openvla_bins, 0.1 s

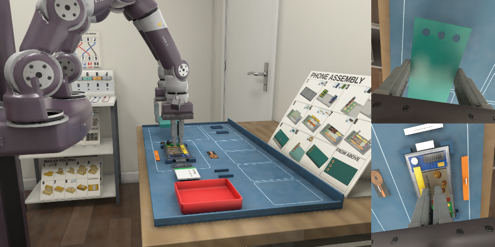R -26 55 960, 0 98 22, -99 4 -16, 9. L -69 -19 1186, 0 97 23, 99 -4 16, 75. Base. Camera 324, -1 -97 -22

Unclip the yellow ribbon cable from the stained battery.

131 130 129 128 128 128 26 128 128 128 128 128 128 177 128 128 128
